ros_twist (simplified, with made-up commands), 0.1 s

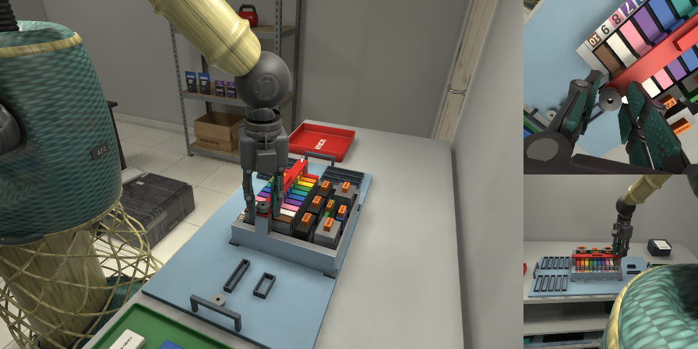R 658 -121 1012, 0 0 -100, 93 38 0, 33. Base. Camera 784 -605 1372, -22 83 -51, 97 25 -1

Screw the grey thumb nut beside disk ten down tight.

twist: {linear: {x: 0.002, y: 0.006, z: -0.002}, angular: {x: 0.00, y: 0.00, z: 0.00}}
gripper: {position: 0.000}
cmd_vel: {linear: {x: 0.000, y: 0.000}, angular: {z: 0.00}}
